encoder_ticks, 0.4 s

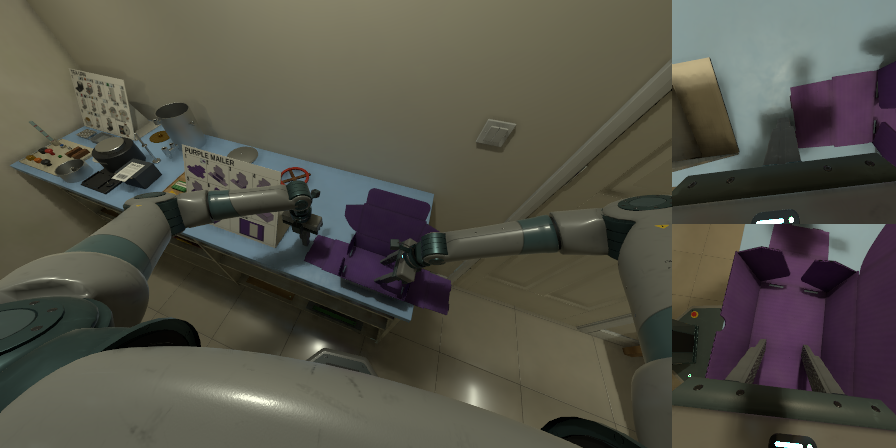R joints 77 32 -126 109 53 -31 16, 483 -75 18, 7 41 -91, 99 -17 0, 66. L joints 52 40 -80 100 58 -82 50, 541 221 27, 0 2 -100, -18 -98 -2, 0. Torso joints 869. Base. Head 12 54. Camera 125 15 765, 57 12 -81, 21 -98 0
2925,2414,611,3288,2648,1693,2227,66,2643,2500,1143,3188,2713,1112,2617,0,869,0,0,2048,2184,2662

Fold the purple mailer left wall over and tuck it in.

2905,2406,615,3272,2634,1693,2234,66,2630,2475,1136,3165,2694,1121,2623,0,868,0,0,2048,2182,2661
